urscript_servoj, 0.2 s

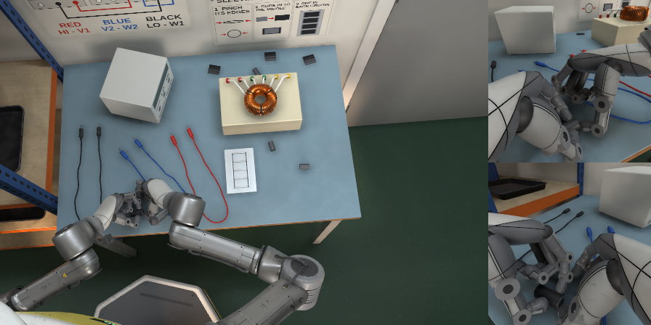R joints 37 40 -76 117 32 -36 66, 448 44 6, -34 47 -82, 81 59 0, 28, tips 15 19 122, 17 81 123, 7 47 80, -11 43 71. L joints -7 21 -48 130 -12 -65 75, 421 43 13, 10 -54 -83, -98 -18 0, 5, tips 17 -36 122, 18 -67 124, 7 -47 80, -11 -44 72. Torso joints 750. Base. Camera 223 -345 1382, 29 8 -95, 21 -98 -2
servoj([0.6455, 0.7031, -1.3215, 2.0478, 0.5589, -0.6323, 1.1477]) # right
rq_move(185) # right
set_thumb([0.015, 0.019, 0.122]) # right
set_index([0.017, 0.081, 0.123]) # right
set_middle([0.007, 0.047, 0.080]) # right
set_ring([-0.011, 0.043, 0.071]) # right
servoj([-0.1167, 0.3670, -0.8367, 2.2636, -0.2046, -1.1401, 1.3084]) # left
rq_move(242) # left
set_thumb([0.017, -0.036, 0.122]) # left
set_index([0.018, -0.067, 0.124]) # left
set_middle([0.007, -0.047, 0.080]) # left
set_ring([-0.011, -0.044, 0.072]) # left
set_torso([0.750])
set_base([0.000, 0.000, 0.0000])

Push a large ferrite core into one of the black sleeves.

servoj([0.6458, 0.6990, -1.3195, 2.0447, 0.5577, -0.6310, 1.1491]) # right
rq_move(222) # right
set_thumb([0.016, 0.028, 0.121]) # right
set_index([0.016, 0.080, 0.123]) # right
servoj([-0.1182, 0.3663, -0.8401, 2.2622, -0.2041, -1.1397, 1.3077]) # left
rq_move(255) # left
set_index([0.019, -0.059, 0.121]) # left
set_middle([0.007, -0.047, 0.081]) # left
set_base([0.000, 0.000, -0.0003])
